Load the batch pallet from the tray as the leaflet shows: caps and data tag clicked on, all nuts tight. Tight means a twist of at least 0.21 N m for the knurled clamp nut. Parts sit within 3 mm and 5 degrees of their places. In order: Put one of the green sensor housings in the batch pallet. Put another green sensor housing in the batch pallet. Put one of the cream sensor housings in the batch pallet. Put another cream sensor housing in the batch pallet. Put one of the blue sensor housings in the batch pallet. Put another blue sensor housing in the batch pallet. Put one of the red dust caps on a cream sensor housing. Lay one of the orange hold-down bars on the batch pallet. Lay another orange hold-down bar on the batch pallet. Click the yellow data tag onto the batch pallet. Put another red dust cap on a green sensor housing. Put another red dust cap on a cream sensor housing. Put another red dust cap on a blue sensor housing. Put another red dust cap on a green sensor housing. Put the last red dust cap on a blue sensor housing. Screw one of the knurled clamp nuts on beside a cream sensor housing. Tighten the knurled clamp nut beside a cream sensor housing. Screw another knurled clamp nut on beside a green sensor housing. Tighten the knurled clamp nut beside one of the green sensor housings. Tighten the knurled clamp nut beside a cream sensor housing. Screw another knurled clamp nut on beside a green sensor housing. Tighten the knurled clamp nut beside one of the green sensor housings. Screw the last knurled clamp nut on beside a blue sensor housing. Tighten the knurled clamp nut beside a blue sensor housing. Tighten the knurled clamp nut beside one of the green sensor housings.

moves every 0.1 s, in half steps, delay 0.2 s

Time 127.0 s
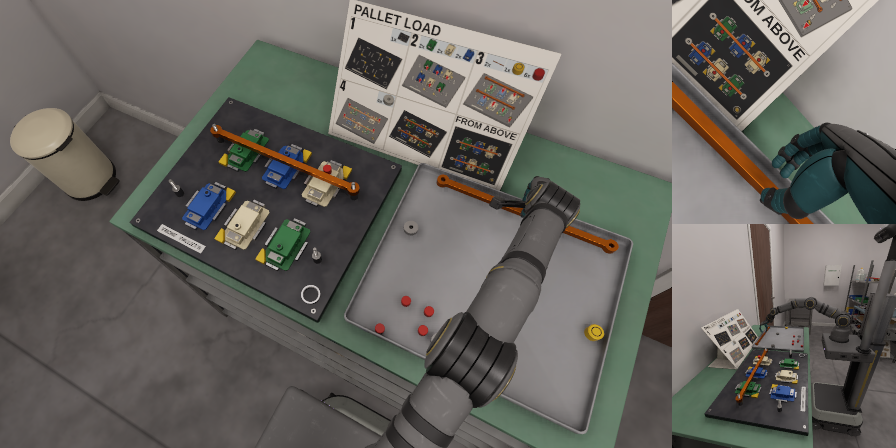C564 R587709360500600500548500588021t513522604i520557605m505556605e533642274

R500514500
R498508497
R497504492
R492502484
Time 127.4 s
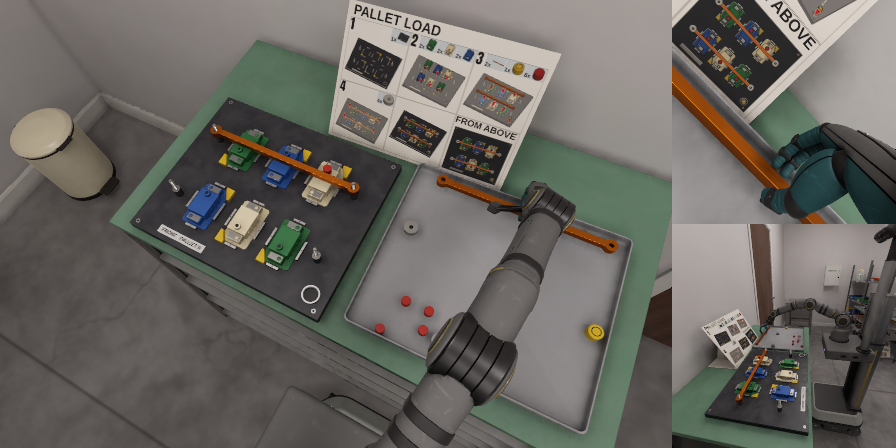C564 R587712360500600500548500588021t513522604i520557605m505556605e533643275

R488502477
R485502469m501500500
R485502469
R493496485
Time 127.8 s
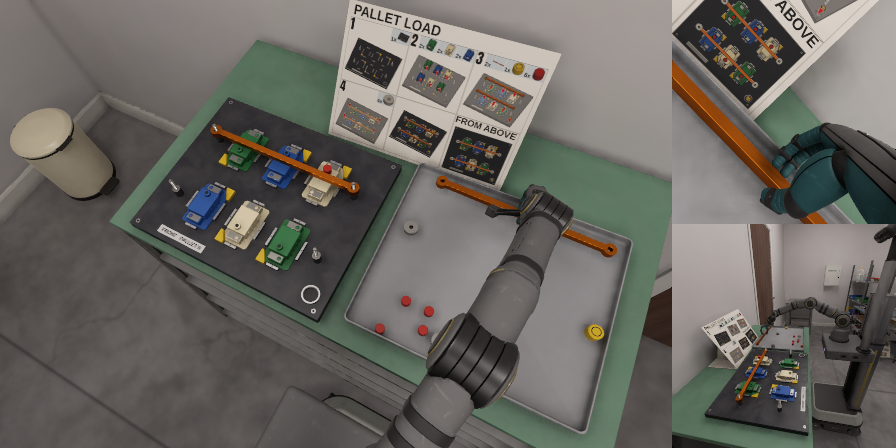C564 R586712357501600500548500588022t513522604i520557605m505557605e532639273

R501490502
R505490511
R504494507
hold
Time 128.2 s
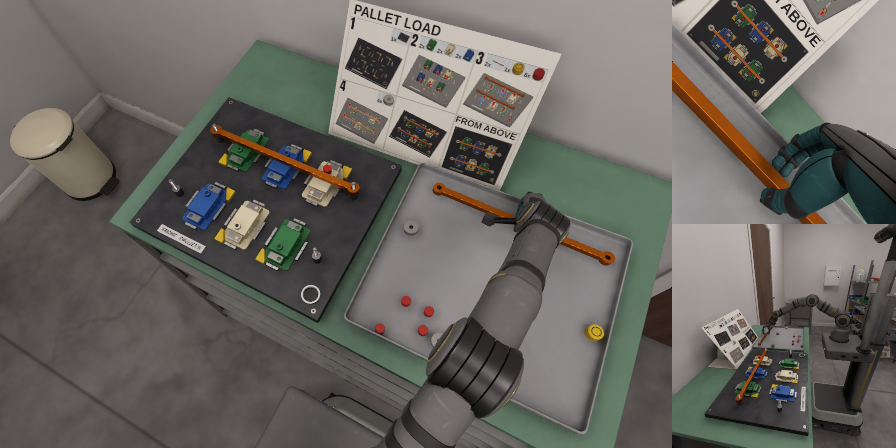C564 R585712355500600500548500588022t513522604i520557605m506557605e532637272

hold
Rm499500500
hold
hold
R502500499
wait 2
R500506500
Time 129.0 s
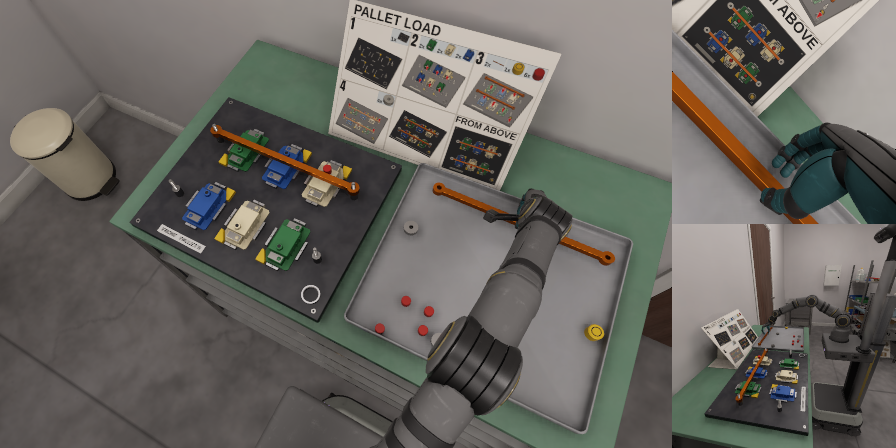C564 R585711355500600500548500588022t513522604i520557605m505557605e532637272

R499512498500502500500t500502500i500498500m500497500
R499516498t500504500i500493500m500495500
R501512497t500504500i500496500m500495500
R501508497t500504500i500496500m500494500
R502504499t500504500i500496500m500495500
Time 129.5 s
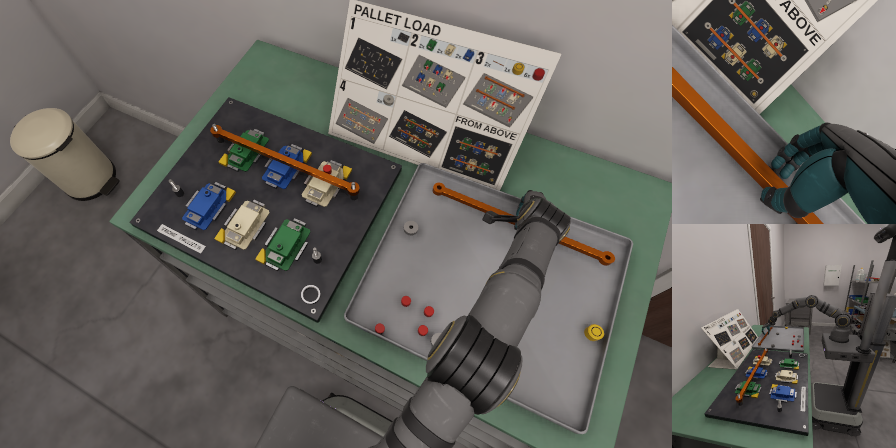C564 R585713355500600500548500588016t513525604i520553605m505554606e532638272

Rt500504500m500499499
R500502500t500502499i499500499m500498498
Rt501506498i499499499m500496498
hold
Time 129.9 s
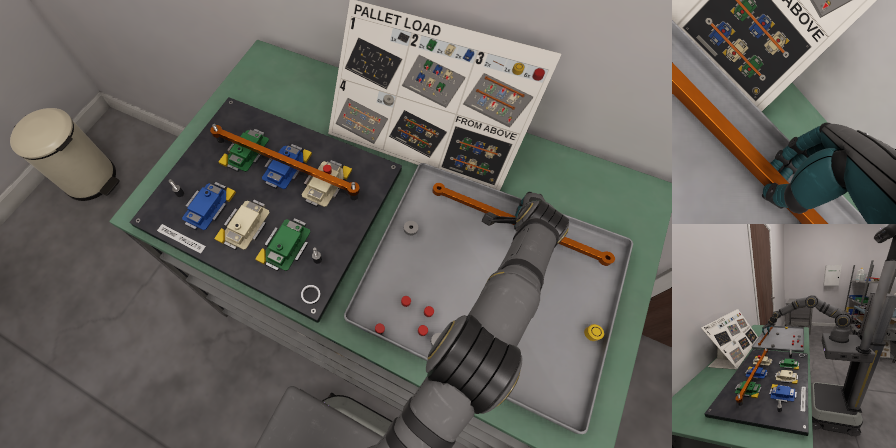C564 R585714355500600500548500587011t513527605i521551605m505551606e532638272

Rt500506498i500498500
hold
R500498500
R500496500
R500492500
R500488500
R502480499
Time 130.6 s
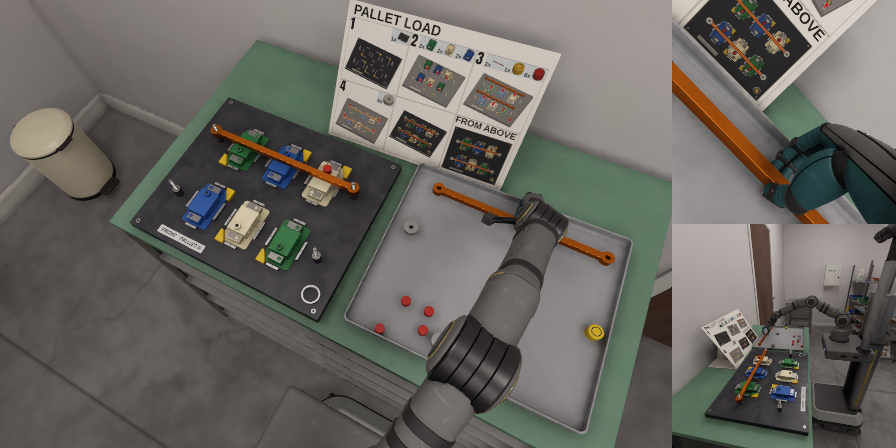C564 R585714355500600499548500587010t513528604i520551605m505551605e532638272

R502476499
R501472497
R499474498
R499478498
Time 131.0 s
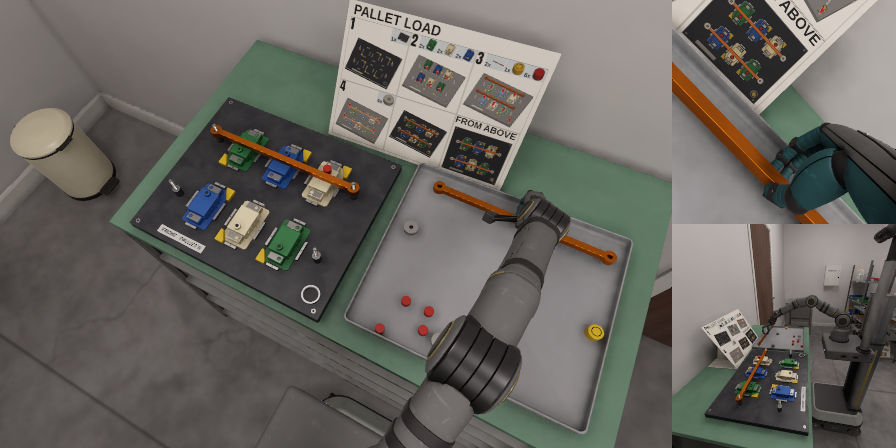C564 R585711355500600500548500587010t513528604i520551605m505551605e532637272

R500484500
R503490501
hold
hold
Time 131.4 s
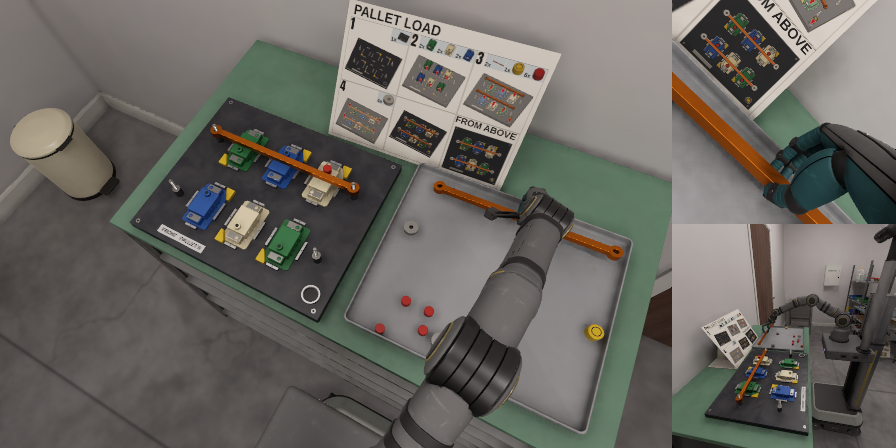C564 R585708355500600500548500587010t513528604i520551605m505550605e531635271

hold
R496484498
R489468497
R467452500
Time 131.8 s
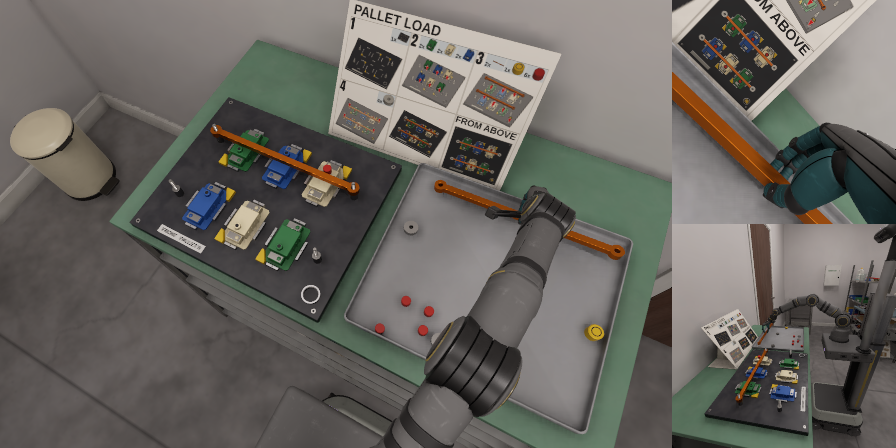C564 R585708355500600500548500587010t513528604i520551605m505550605e531635271

R442446498
R417448500
R400456499
R391466500
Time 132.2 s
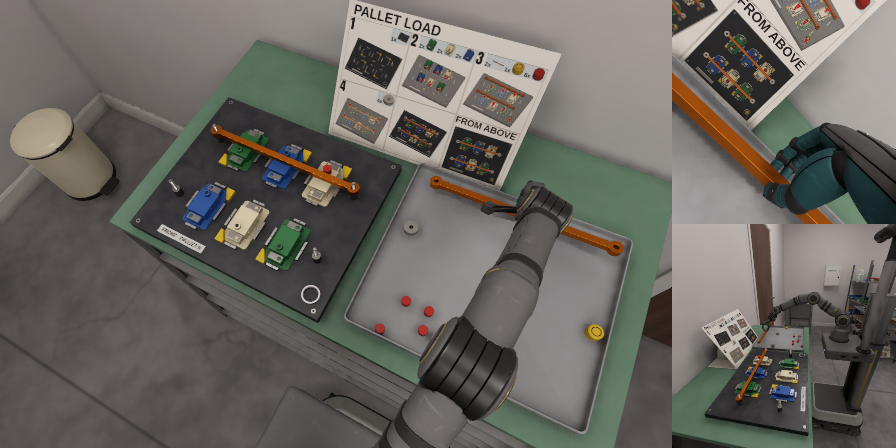C564 R579701355501600500548500587010t513528604i520551605m505550605e525627269

R388472499t501506499i499497499
R387478498
R387480498
R386484499
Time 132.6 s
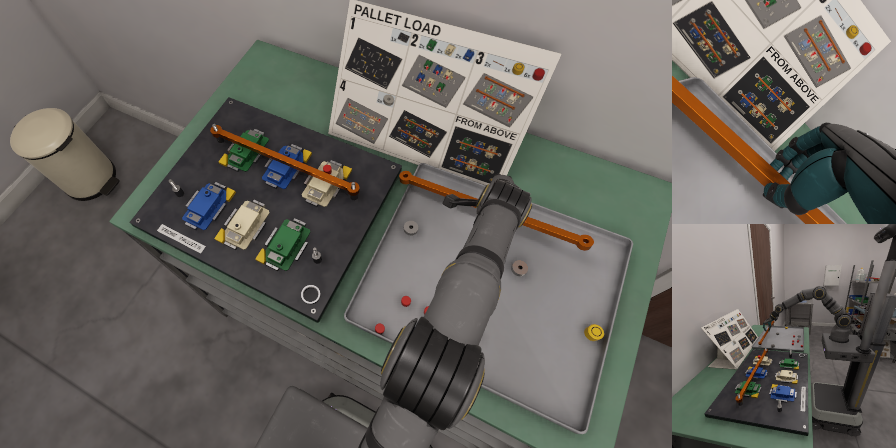C564 R560695355501600500549500587010t513528604i520551605m505550605e513619267

R385486501
R386486503
R386486503
R387486500
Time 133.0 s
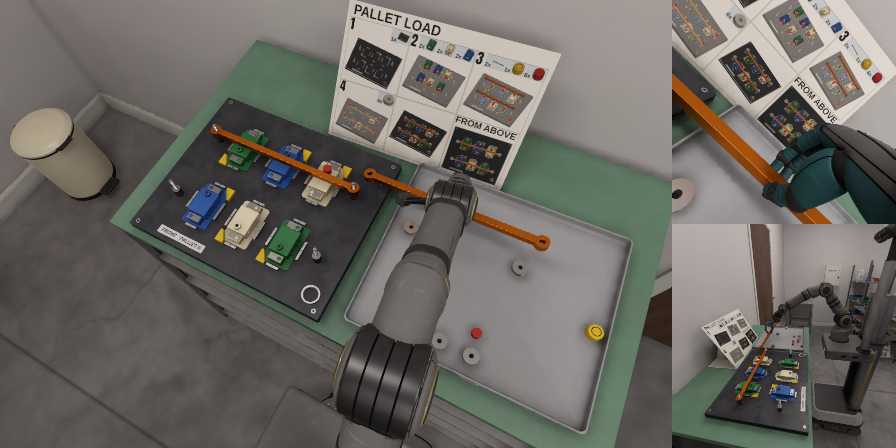C564 R540693355501600500549500587010t513527605i520551605m505550605e502614265

R387488500
R387490500
R386490499t499506498m500499500
R384490500500498500500
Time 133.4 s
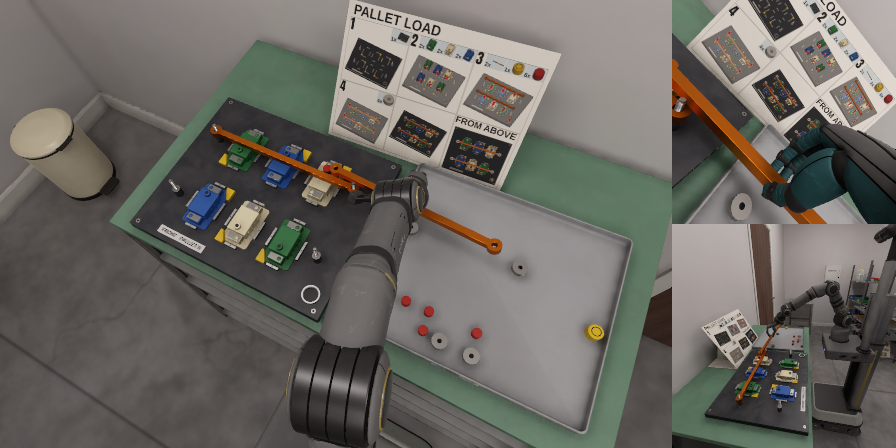C564 R520691356501600500549500587010t514527605i520552605m505549605e492612262

R385490501
R388492502
R388492502i500496499m500496499
R387492500
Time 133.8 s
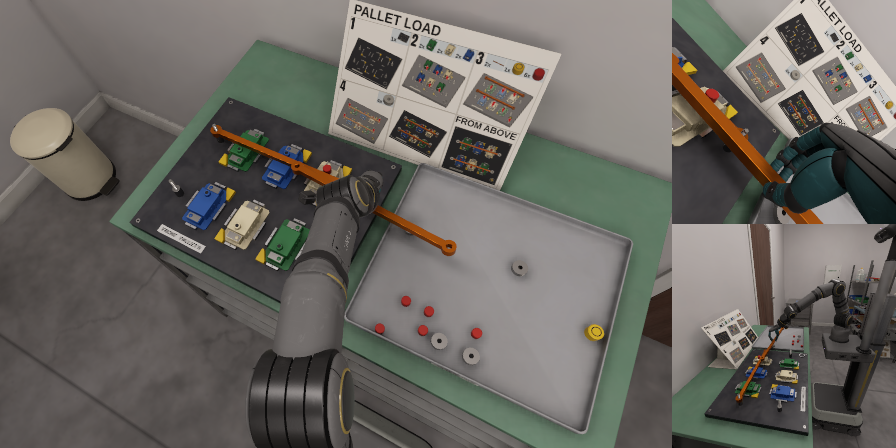C564 R500689356501600500548500588011t513528604i520551605m505551606e484612260

R387494500
R387494500
R387496500t501505499m500496498
R386500499
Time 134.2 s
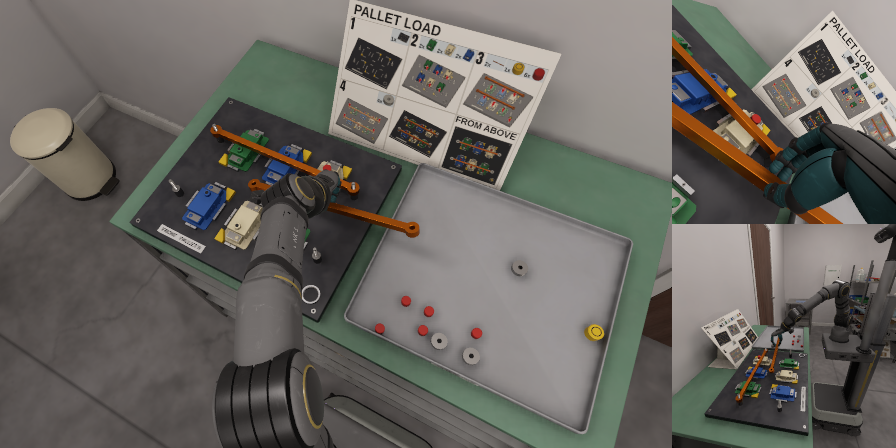C564 R480688356501600500548500588004t513531603i520548605m505548606e476613260

R386502499t500496502i500501501m500498501
R387504498t499499502i500498501m500497501
R388506499t499501501m500496500
R396512499t500504500i500495500m500497500
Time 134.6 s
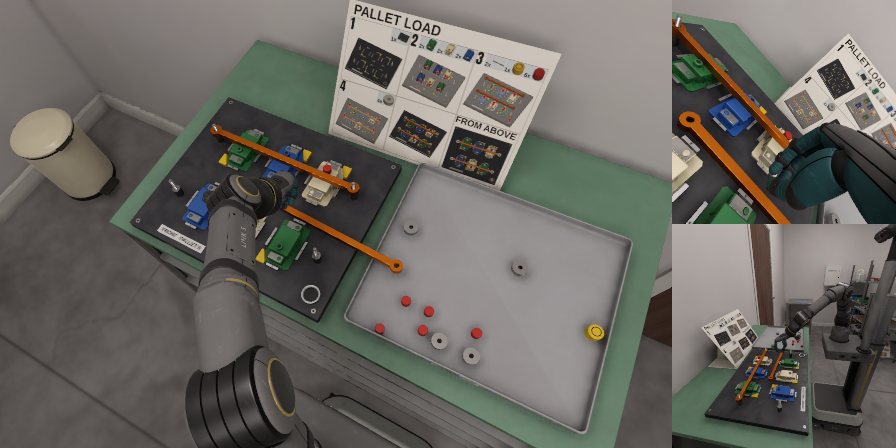C564 R460688356501600500548500588002t513532604i520548605m505545605e469617261

R408516501m500499500
R434520501t501505499i500497499m500497499
R460520499t501507498i499497499m499496498
R483514499
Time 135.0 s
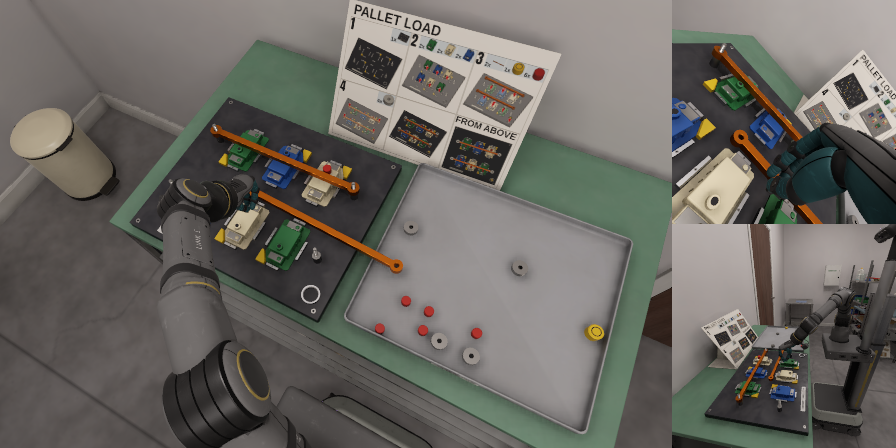C564 R442690356501600500548500588000t513534605i520544605m506543606e462624264

R496508500t500506498
hold
hold
hold
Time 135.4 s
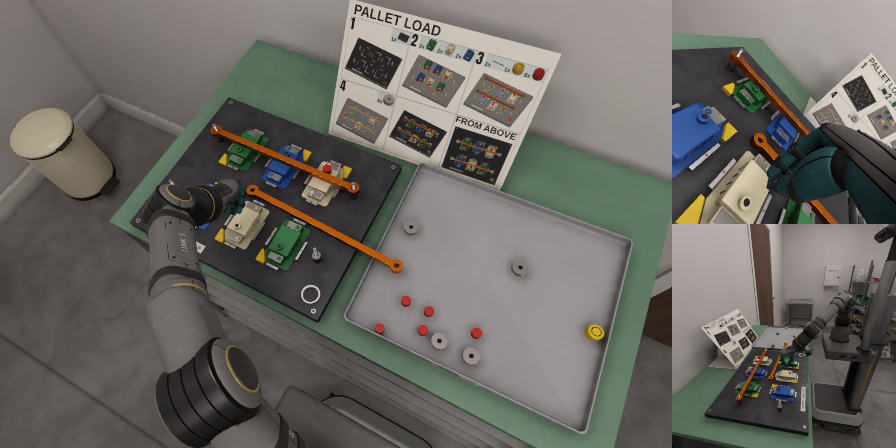C564 R438693356501600500548500588000t513536604i519543605m505542605e460625264

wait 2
R521488499
R545482496i500498499
R587488495500502500500t500501499i500501499m500501499
R622506492500504500500t500493500i501507500m501508500
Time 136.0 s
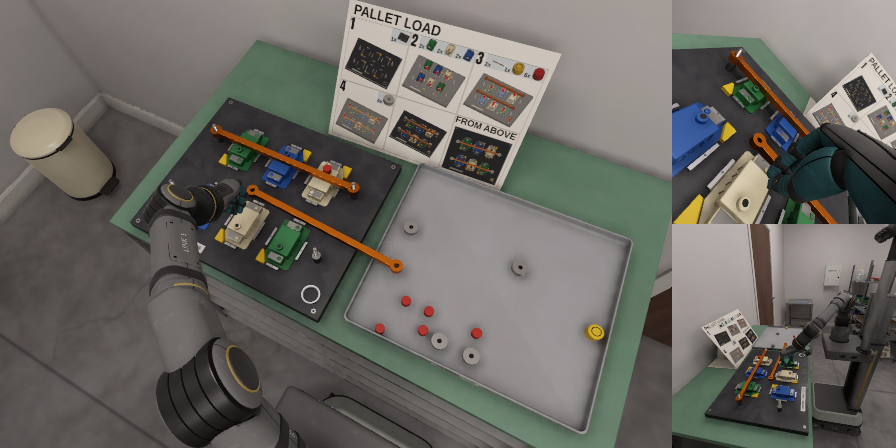C564 R441692356501600500548500588000t513536604i519543605m505542605e462624264

R645522489498506501500t500488500i500510500m501513500
R652532487498506501500i500510501
R638534486500506500500
R616536489500504500500
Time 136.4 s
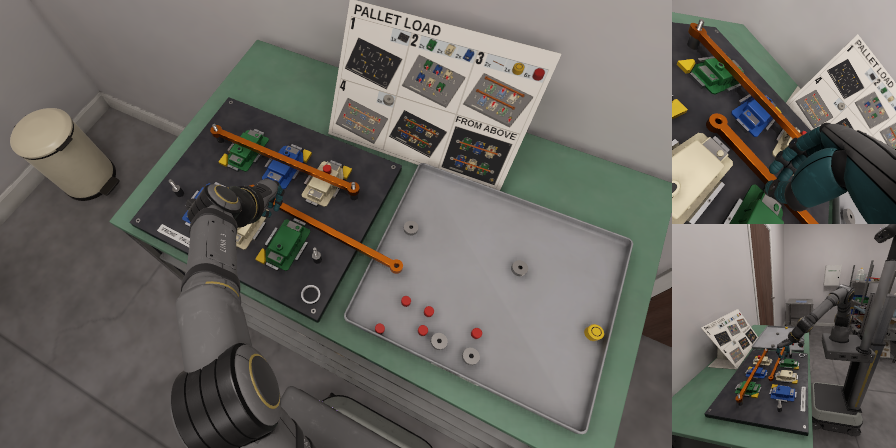C564 R463694355500600500550500586013t513527604i520552605m506553605e469617261

R580530492
R549526495
R524516497
R511508498
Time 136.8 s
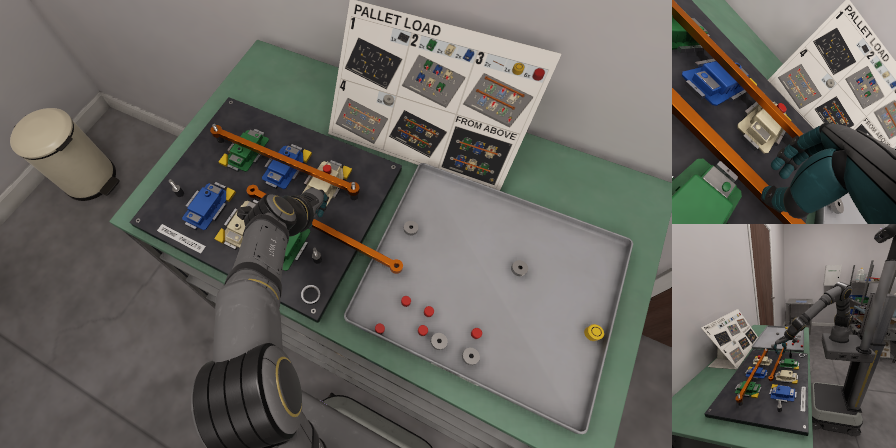C564 R479700353500600500552500586018t513524604i520555606m506555605e474615262

R504502500500502500500
hold
hold
R501516502
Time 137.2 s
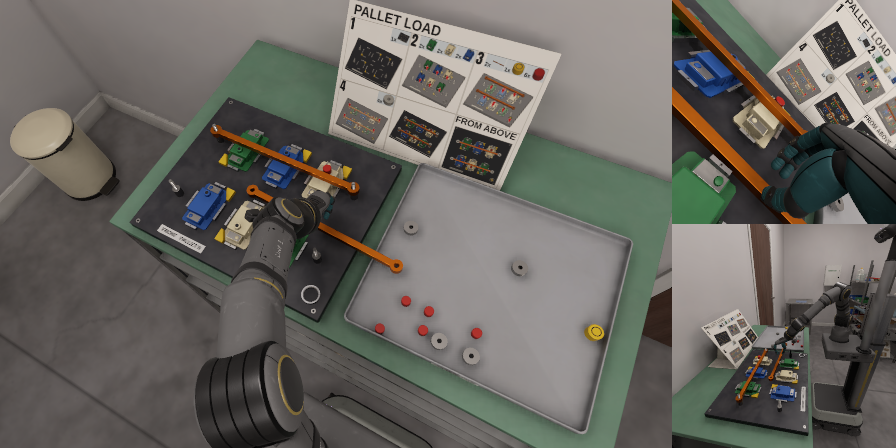C564 R480701353500600500552500585018t513524604i520555606m506555605e473616262

R502532503
R502540503
R503536501t500502500i500496499m500498500
R502524499t500504500i500494499m500496500
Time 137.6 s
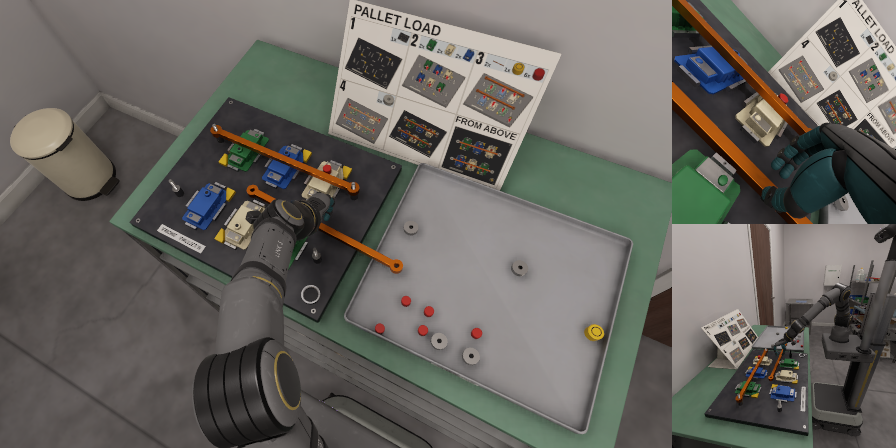C564 R480705353500600499552500585018t513524604i520555606m506555605e472618264

R502516499i500495500m500496500
Rt500503500i500501500m500495500
R502504499t500499500i500500499m499500500
R502502499t500504499i500497499m499499499
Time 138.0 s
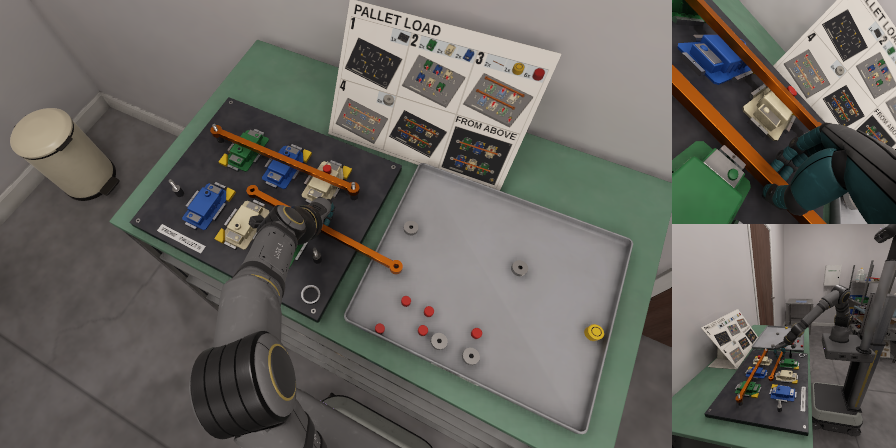C564 R480709353500600499552500585012t513527604i520551605m506551605e471619265

Rt500506498m500498498
Rm500497499
hold
R502498499i499497499
R502496499
R502492499
R503486501
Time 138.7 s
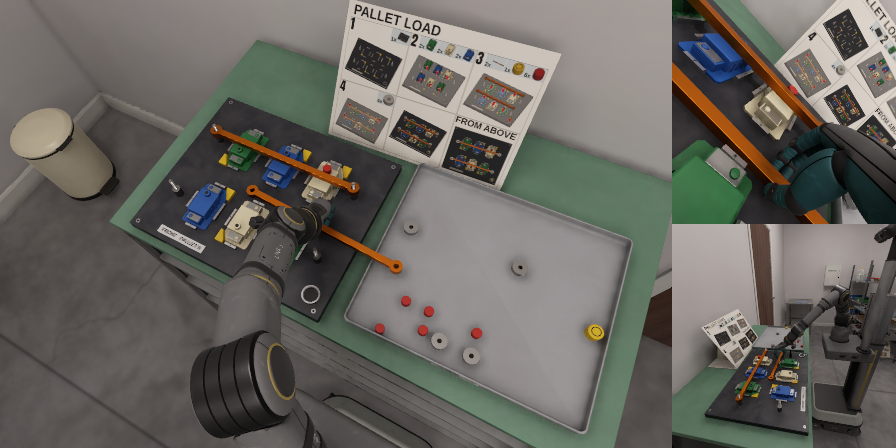C564 R480709353500600499552500585011t513528604i520551605m505551605e471619265

R501480502
R501476502
R502474499
R502474499
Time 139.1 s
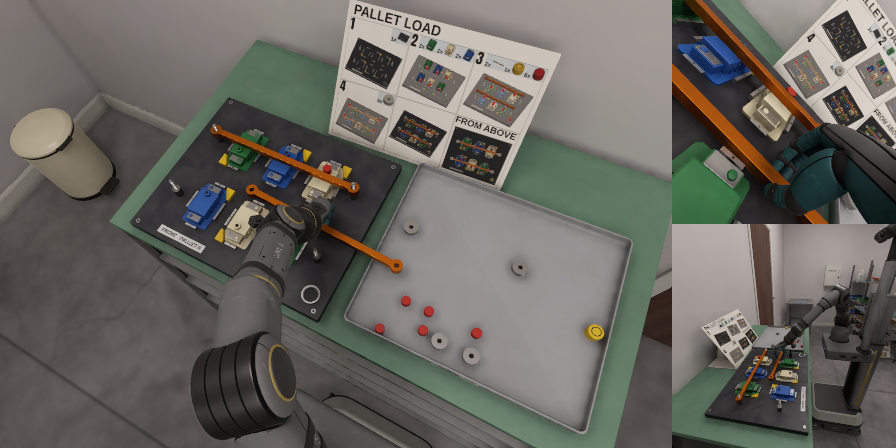C564 R480707353500600500552500585011t513528604i520551605m505551605e472618264

R502478499
R500484500
R502492499
hold
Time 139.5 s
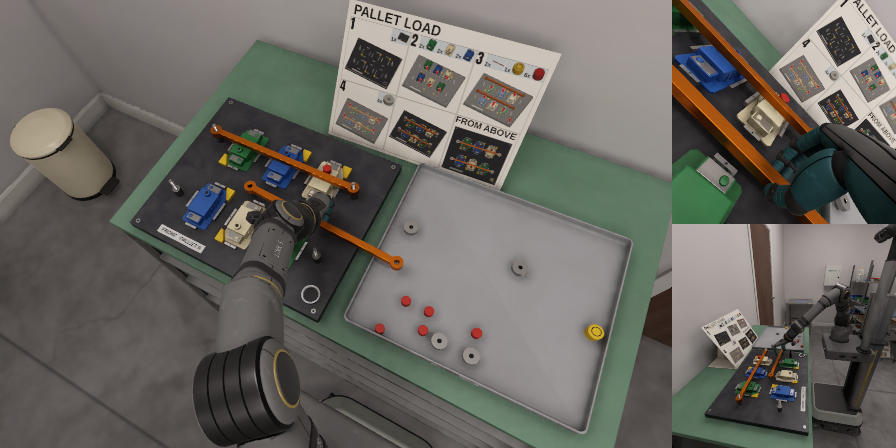C564 R480703353500600500552500585011t513528604i520551605m505551605e473617263

hold
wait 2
R497488499
R488478500
R468466501
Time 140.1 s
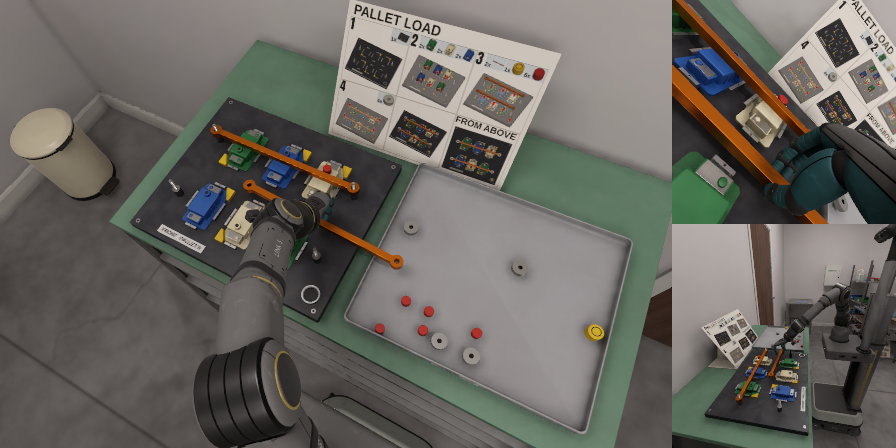C564 R480703353500600499552500585011t513528604i520551605m505551605e473617263

R447464502500498500500
R425462505
R412466506500496500500
R403468507500496500500
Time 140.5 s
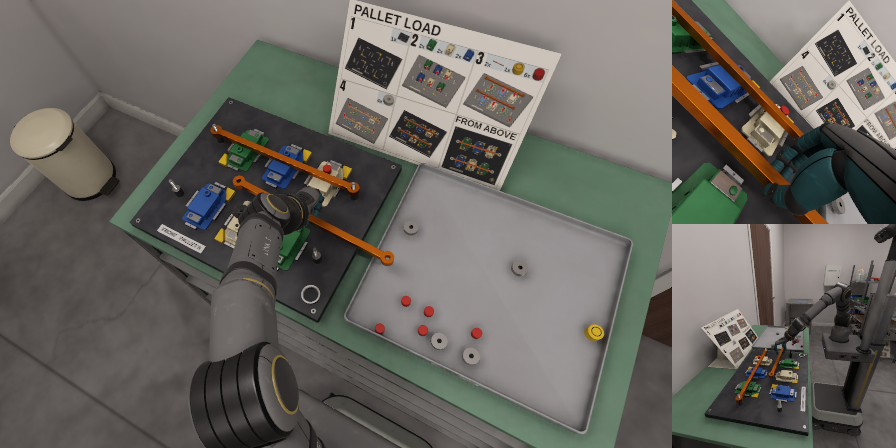C564 R472697354500600499552500586011t513528604i520551605m505551605e471616261

R401470508500496500500
R401472508500496500500
R403476507500496500500
R410486507500496500500
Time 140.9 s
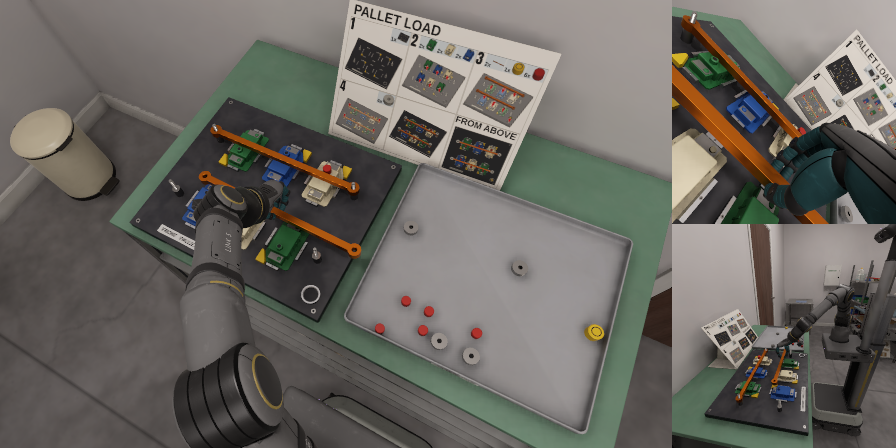C564 R455692355501600499550500587011t513528604i520551605m505551605e467619262

R423496506
R447506505501498502500t501504499i500496499
R468510501501498502500
R487508501
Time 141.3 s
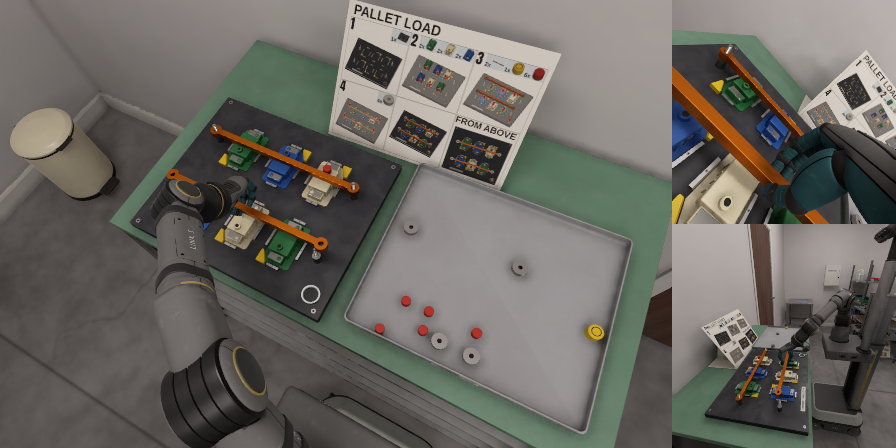C564 R441691357501600499548500587011t513527604i520551605m505551605e461624264

hold
hold
hold
hold
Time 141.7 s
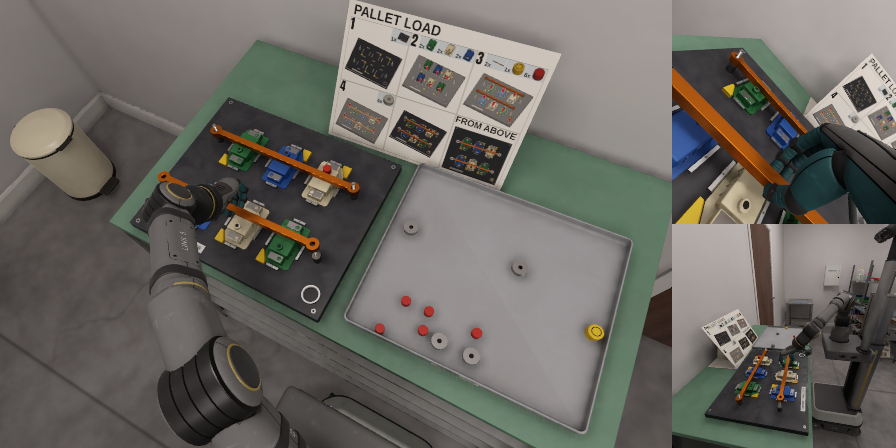C564 R438693357501600500548500588011t513527604i520550605m505551605e461625265

hold
R504500500499502498500
R507502500498502497500
R507504500
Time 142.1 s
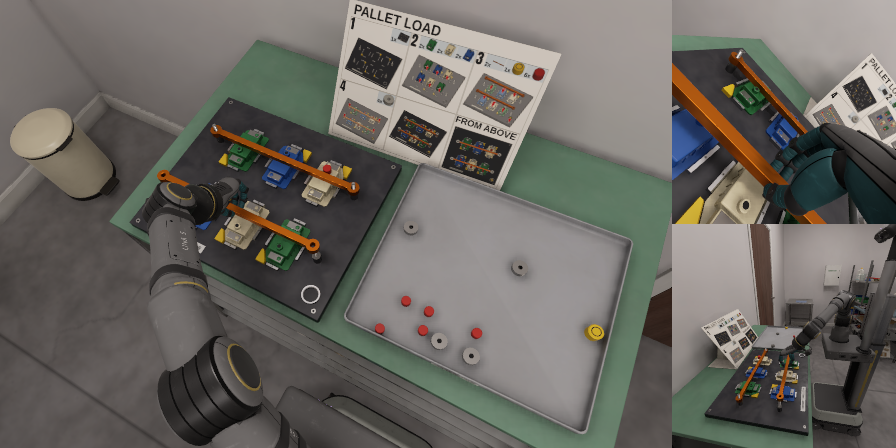C564 R439693357501600499548500588011t513527604i520550605m505551605e461625265

R506504501
R503504501
R502504499
R502506499
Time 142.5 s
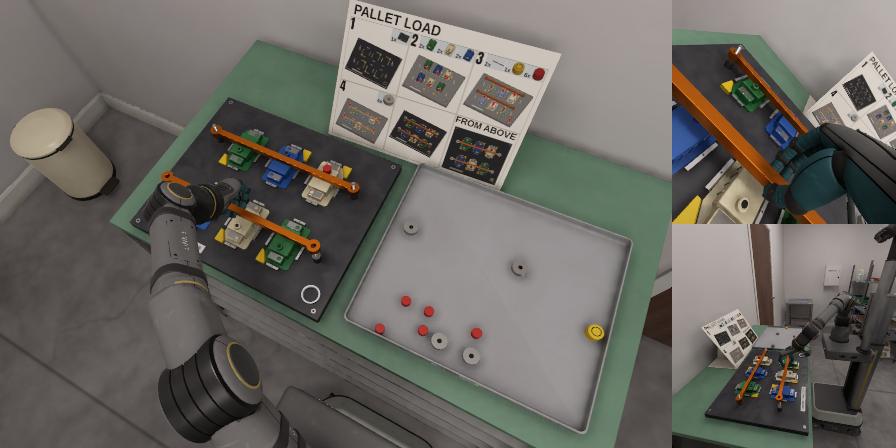C564 R439694357502600499549500587011t513527604i520550605m505551605e460626265

R502506499
R503508501
R503506501
hold
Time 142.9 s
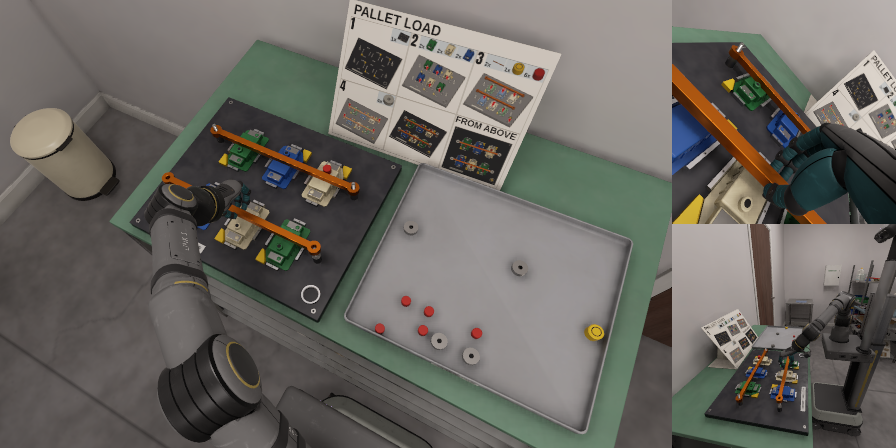C564 R439695357502600499549500587011t513527604i520550605m505551605e460627265

R502500499
hold
hold
R502504499
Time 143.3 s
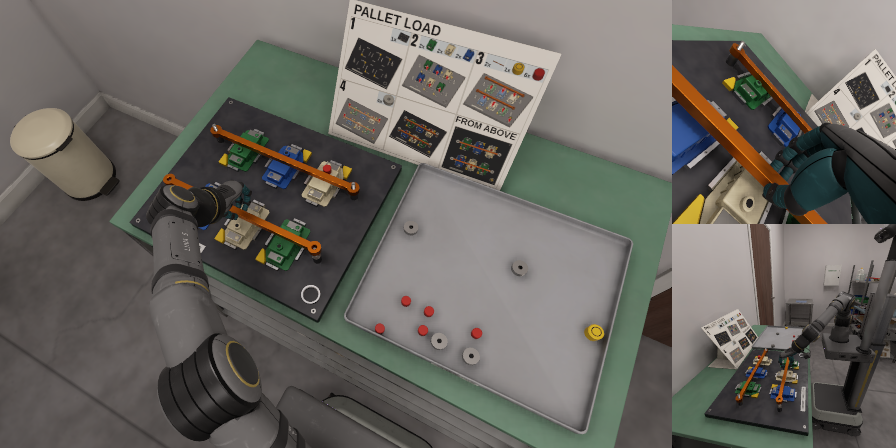C564 R439696357502600499549500587011t513527604i520550605m505551605e460627266

R502510499501500502500
R502518499t501504499i499497499m500499499
R503520498
R508518497m500499500
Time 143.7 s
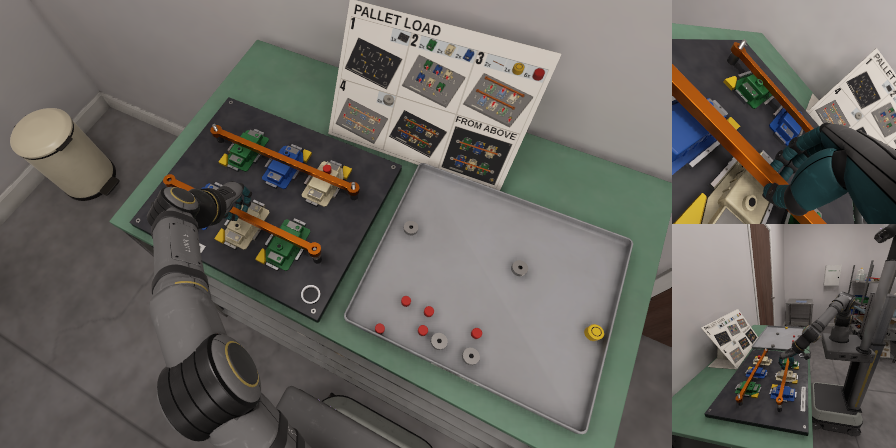C564 R439698357502600499549500587011t513527604i520550605m505551605e459627266

R511514495
R515508493t500503499i500498499
R518508491t500502500
R516506492t500499500i500501500m500501500
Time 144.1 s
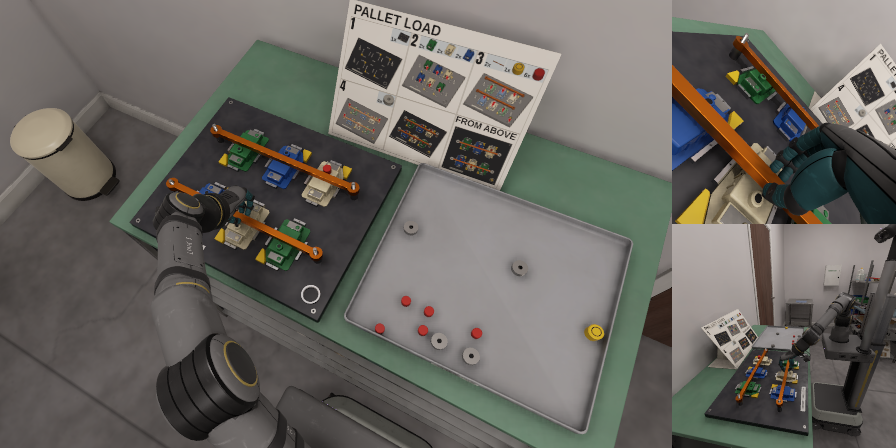C564 R440701356501600499549500587008t514529604i520549604m505550605e459627265

R515508493t500498501i500502501
Rt499497500i500502501m500502500
R506506498t500498500i500502500m500503500
Rt500497500i500503500m500503500
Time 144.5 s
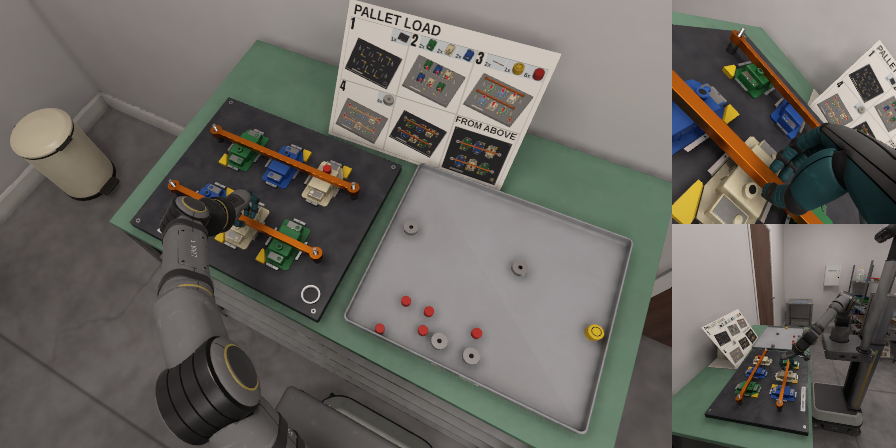C564 R443702355501600499549500587013t514526604i520551605m505552605e460626265

Rm500503500
Rt499498500i500504500m500503500
R502498499
hold
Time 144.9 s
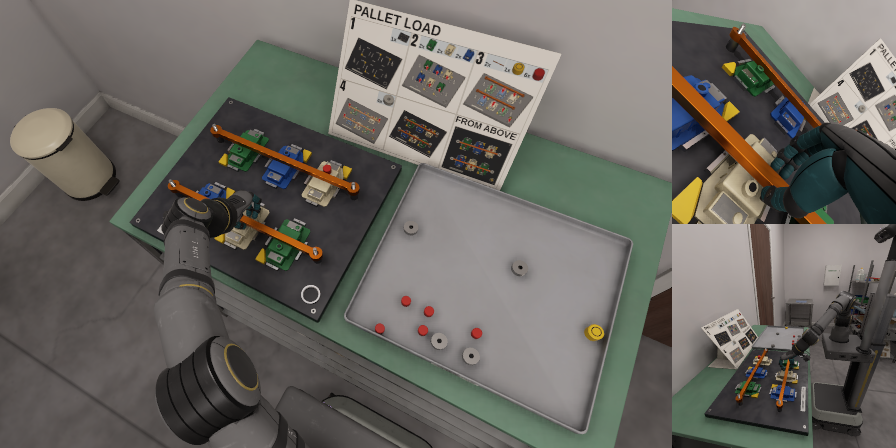C564 R443702355501600499549500587019t514523604i520555605m505556605e460626265

R502496499
R502480499t500499500
R506462498
R531452500
R561454499500498500500
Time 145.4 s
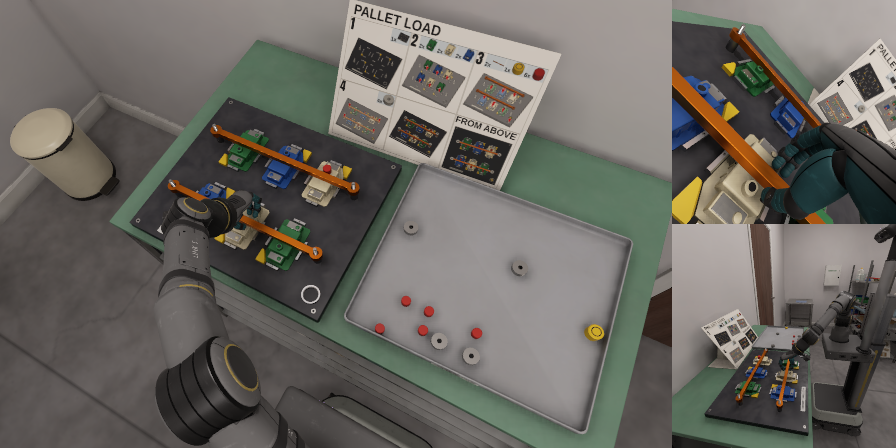C564 R443701355501600499549500587021t513523604i520556605m505557605e460625264

R602468497500496500500
R631478491500494500500t500496500i500504500m500503500
R651488485500494500500t500491500i500509500m500509500
R657492479500494500500
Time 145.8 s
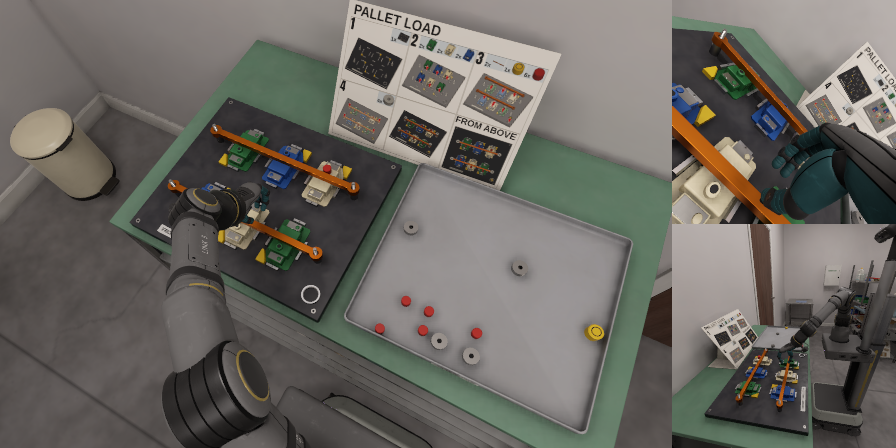C564 R454694355501600499547500588022t513522604i520557605m505557605e468618261

R657498475500492500500
R653502470
R653504465498494501500
R653504461498494501500
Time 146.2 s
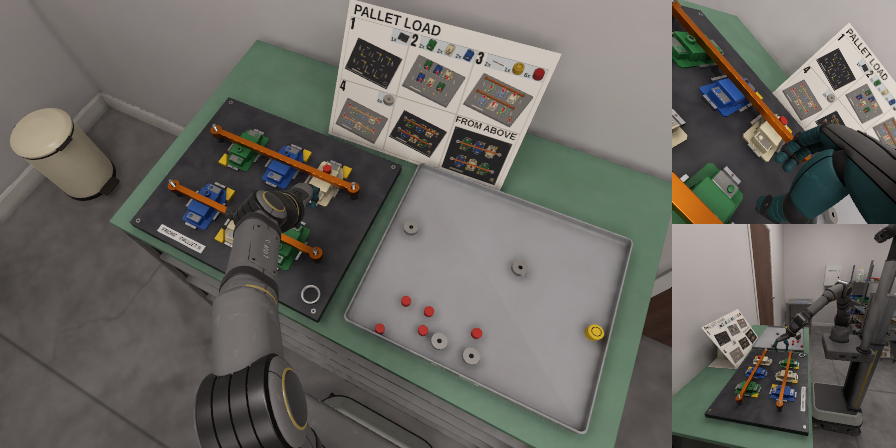C564 R480693351501600500543500590039t513514604i520565605m505565605e479611257

R653504458500492500500
R652504456500492500500
R650504453500494500500
R650504453500494500500
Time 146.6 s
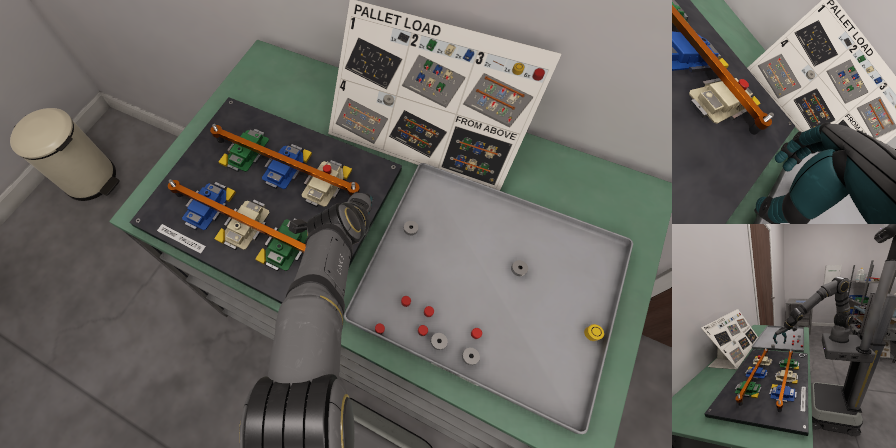C564 R506694344501600500540500592039t513513604i520565605m505566605e491607253

R648506450499494498500
R648508447499494498500
R647508445500494500500
R648508442500494500500
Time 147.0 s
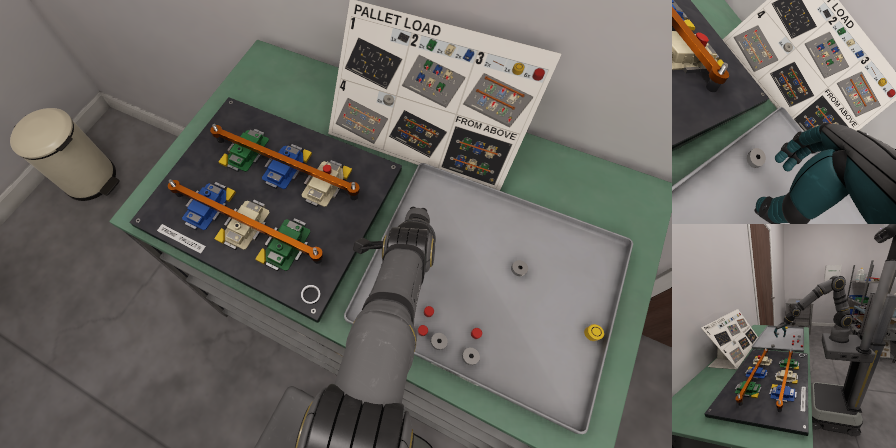C564 R531695336501600500536500593039t513513604i520565605m505566605e503606249

R648508438500494500500
R645512434500492500500
R643512431500492500500
R641512428500492500500
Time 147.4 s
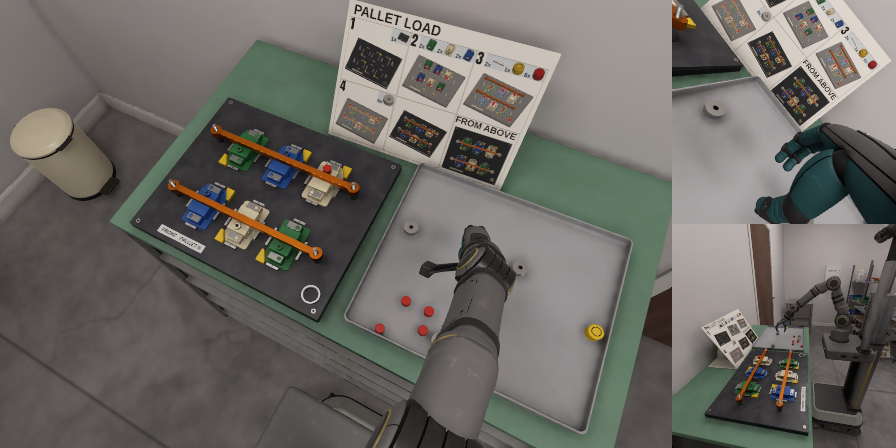C564 R556696326501600499533500594039t513513604i520565605m505566605e517608245

R637512425500494500500
R635514422500494500500
R634518420500494500500
R630520418500494500500
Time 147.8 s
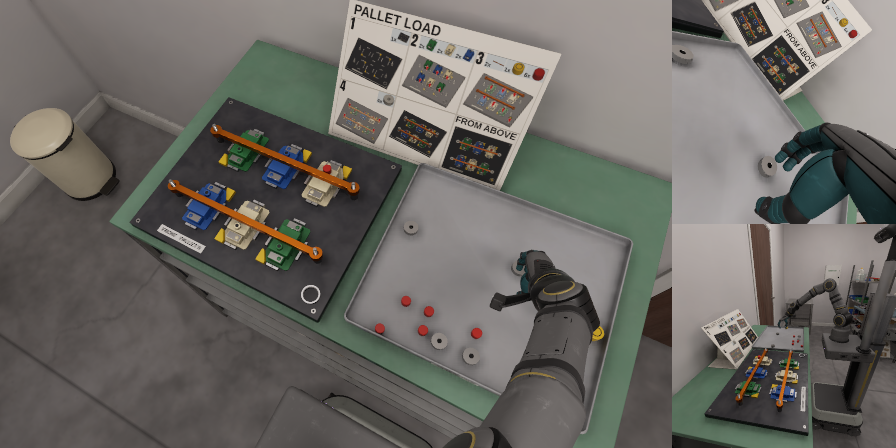C564 R580698314500600500528500596039t513513604i520565605m505566605e530613239

R613522424500494500500
R591524434
R558524454
R534522471499498498500
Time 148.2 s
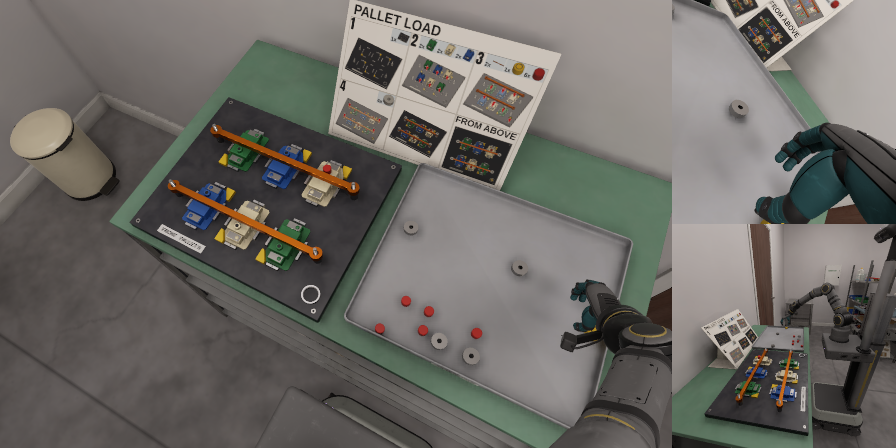C564 R602702300500600500525500597039t513513604i520565605m505566605e541622235

R514514489
R507506496
hold
hold
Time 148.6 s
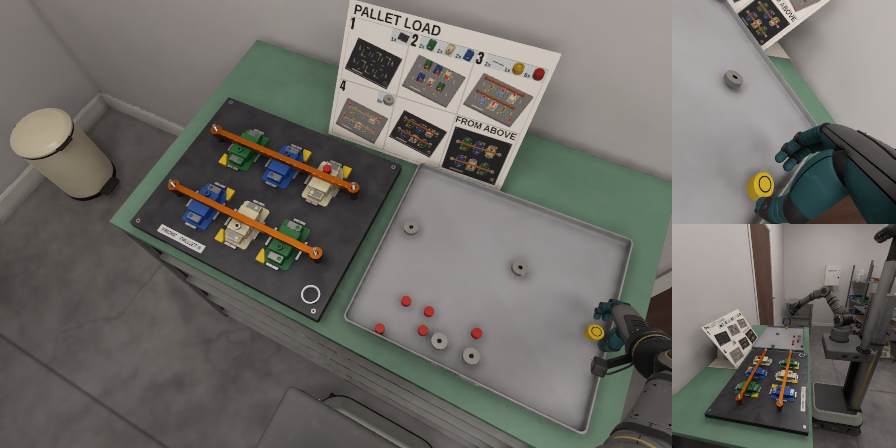C564 R608705295501600499523501597039t513513604i520565605m505566605e544625234

hold
hold
hold
R498500501
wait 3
R504516507
